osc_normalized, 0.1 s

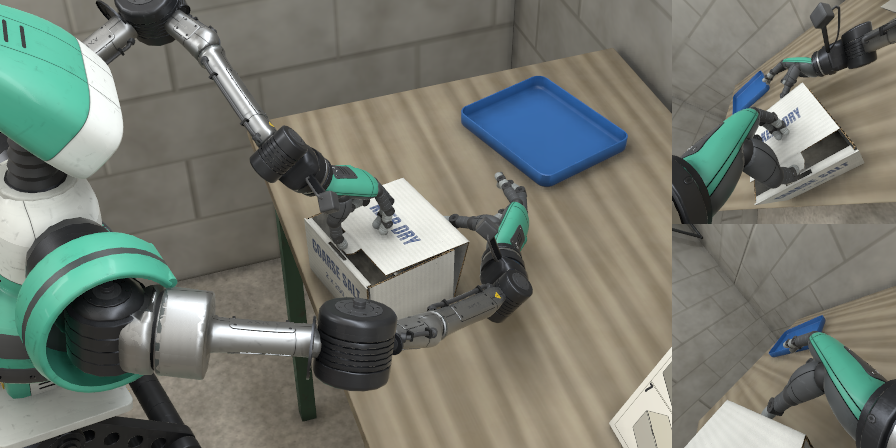R 678 -77 103, -6 98 -21, 98 10 17, 96, tips 15 -12 123, 24 106 124, 6 106 125, -10 41 66, -21 39 59. L 477 -71 130, 5 0 -100, -100 -1 -5, 50, tips 15 -14 124, 24 -79 125, 6 -79 125, -10 -40 66, -22 -39 60. Base. Camera -119 -1173 1253, 34 67 -66, 87 -49 -5

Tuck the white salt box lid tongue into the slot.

[0.000, 0.000, 0.000, 0.000, 0.000, 0.000, -1.00, 0.000, 0.000, 0.000, 0.000, 0.000, 0.000, 0.000, 0.000, 0.000, 0.000, 0.000, 0.000, 0.000, 0.000, 0.000, 0.012, 0.003, 0.000, -0.006, -0.015, -0.004, -0.05, 0.000, 0.000, 0.000, 0.000, 0.000, 0.000, 0.000, 0.000, 0.000, 0.000, 0.000, 0.000, 0.000, 0.000, 0.000, 0.000, 0.000, 0.000]
